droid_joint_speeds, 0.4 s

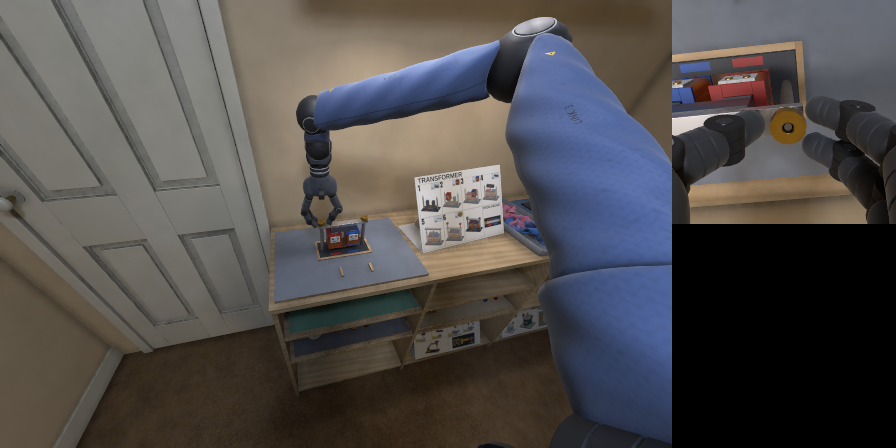R joints 117 26 -117 98 -72 22 79, 798 -111 162, 0 0 -100, 16 99 0, 28, tips 0 -26 176, 15 25 177, -15 25 178. Torso joints 596. Camera 143 -23 627, 79 -17 -59, -21 -98 0

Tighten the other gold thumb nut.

[0.11, -0.06, -0.19, 0.00, 0.18, 0.09, -1.77, 0.81, 0.000, 0.000, 0.000, 0.000, 0.000, 0.003, 0.000, 0.000, 0.000, 0.005]
